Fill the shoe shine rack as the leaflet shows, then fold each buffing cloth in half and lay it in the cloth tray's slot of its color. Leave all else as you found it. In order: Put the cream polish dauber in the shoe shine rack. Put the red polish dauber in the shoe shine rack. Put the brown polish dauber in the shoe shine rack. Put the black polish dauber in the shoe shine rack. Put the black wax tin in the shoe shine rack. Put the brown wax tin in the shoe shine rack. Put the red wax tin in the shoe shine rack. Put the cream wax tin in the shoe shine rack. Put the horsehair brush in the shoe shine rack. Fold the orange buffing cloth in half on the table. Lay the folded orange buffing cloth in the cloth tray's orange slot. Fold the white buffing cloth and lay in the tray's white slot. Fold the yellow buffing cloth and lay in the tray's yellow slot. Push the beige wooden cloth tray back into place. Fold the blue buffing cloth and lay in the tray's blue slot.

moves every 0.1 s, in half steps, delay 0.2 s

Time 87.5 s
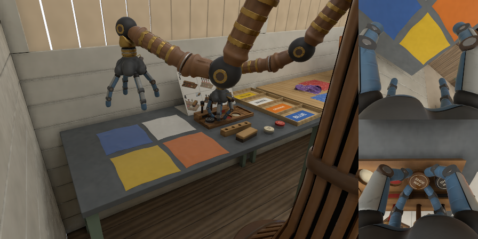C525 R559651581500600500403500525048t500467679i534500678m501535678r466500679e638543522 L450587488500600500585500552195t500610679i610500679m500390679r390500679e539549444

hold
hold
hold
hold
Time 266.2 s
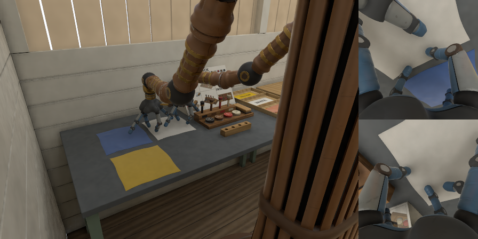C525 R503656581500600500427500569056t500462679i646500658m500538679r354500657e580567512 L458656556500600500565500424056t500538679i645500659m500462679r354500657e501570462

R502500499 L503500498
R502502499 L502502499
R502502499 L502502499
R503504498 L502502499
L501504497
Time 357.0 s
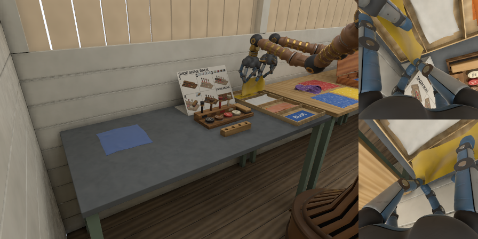C525 R664620702492599512428486568000t500503675i623500675m501522675r377500675e761567645 L622618671493599512577513438000t500496677i628500672m499476675r465500679e692574584

Re489520509 Le493520516
Re490518508 Le493518513
Re490514508 Le492512511
Re491508505 Le491508509
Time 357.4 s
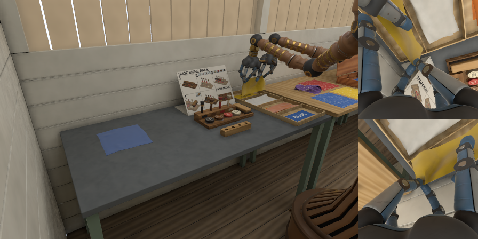C525 R664620702492599512428486568000t500503675i623500675m501522675r377500675e761572647 L622618671493599512577513438000t500496677i628500672m499476675r465500679e692579586

R500500496e490506503 Le493506508
Re490504503 L500502496
hold
hold
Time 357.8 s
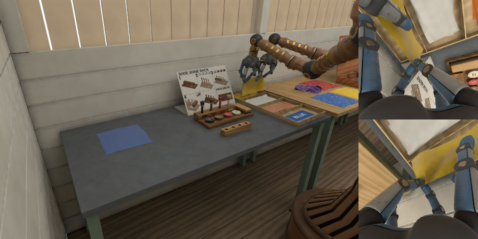C525 R664620701493599512428486568000t500503675i623500675m501522675r377500675e760575648 L622618671493599512577513438000t500496677i628500672m499476675r465500679e692582587

hold
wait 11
R501500497 L499500498
R501504497 L498504497
R500510496 L498508497
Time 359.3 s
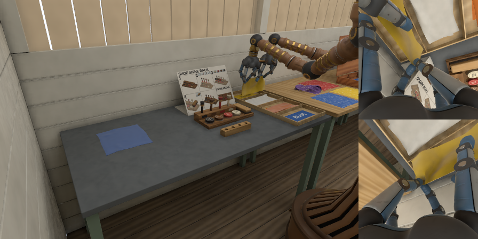C525 R664621702493599512428486568000t500503675i623500675m501522675r377500675e760575648 L622619671493599512577513438000t500496677i628500672m499476675r465500679e692582587

R502512495 L500514496
R502514495 L500516496
R503516496 L500518496
R503518496 L499520498
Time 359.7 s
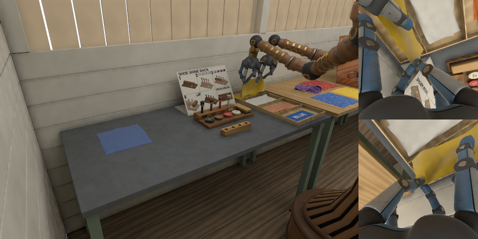C525 R664624701493599512428486568000t500503675i623500675m501522675r377500675e761577647 L622622671493599512577513438000t500496677i628500672m499476675r465500679e692583586

R502518495 L499520498
R500518496 L498518497
R498516497 L498518497
R499516498 L497518499
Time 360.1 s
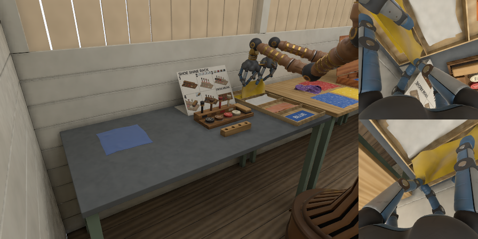C525 R664628701493599512428486568000t500503675i623500675m501522675r377500675e761579646 L622626671493599512577513438000t500496677i628500672m499476675r465500679e692585585

R499516498 L495516503
R497516499 L492512507
R497516502 L490508510
R494514506 L489506513
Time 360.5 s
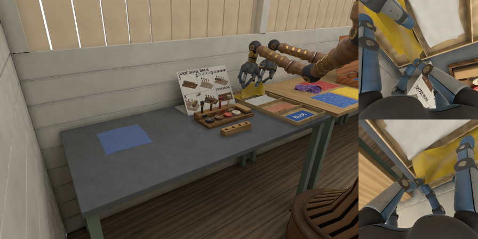C525 R664632701493599512428486568000t500503675i623500675m501522675r377500675e761580645 L621630672493599512577513438000t500496677i628500672m499476675r465500679e690585585

R493508508 L491504512
R491506509503500501500 L491506512503500501500
R490506510504500503500 L491508512505500502500
R491506512505500504500 L491510509505500502500
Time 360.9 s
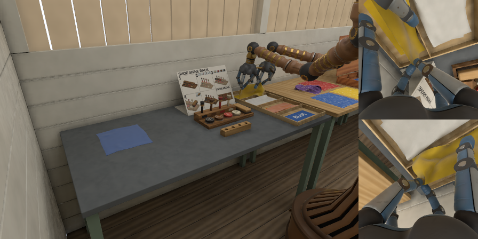C525 R663635703493599512428486568000t500503675i623500675m501522675r377500675e759580645 L619632676493599512577513438000t500496677i628500672m499476675r465500679e687583587

R492506511 L490510508504500503500
R491508509504500503500 L491510509505500504500
R491510509505500502500 L491512509
R492512511505500502500 L491512509505500502500
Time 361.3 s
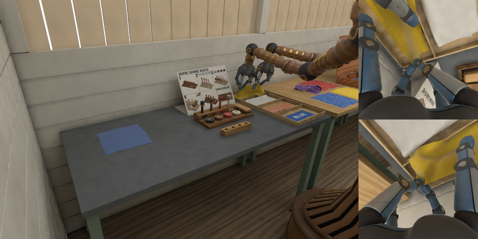C525 R660637706491599514428483568000t500503675i623500675m501522675r377500675e757579645 L617634679491599514577516438000t500496677i628500672m499476675r465500679e686583586

R491510509504500503500 L491512509505500502500
R493510508505500504500 L492514507504500503500
R493512508 L493512508504500503500
R493512508505500502500 L493510508506500503500
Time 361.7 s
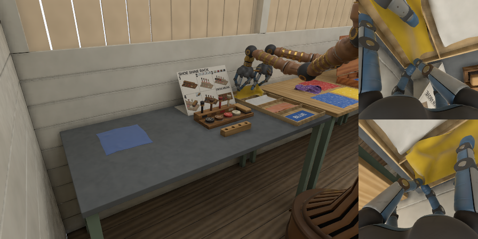C525 R658640709489598517429480567000t500503675i623500675m501522675r377500675e756580644 L615638681490598517577519439000t500496677i628500672m499476675r465500679e685584586

R493508508505500502500 L493512508
R493510508504500503500 L493514508504500503500
R492510511505500504500 L491512509504500503500
R492510511 L491512509505500502500
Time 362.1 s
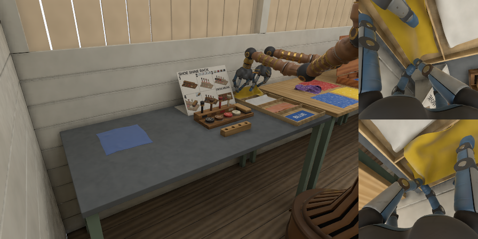C525 R657643712488597520429477567000t500503675i623500675m501522675r377500675e755580644 L614641684488597520576522439000t500496677i628500672m499476675r465500679e684584586

R492510511504500503500 L492512511505500502500
R491508509505500502500 L491512509505500504500
R492508507505500502500 L493512508505500504500
R493508508504500503500 L493512508505500502500
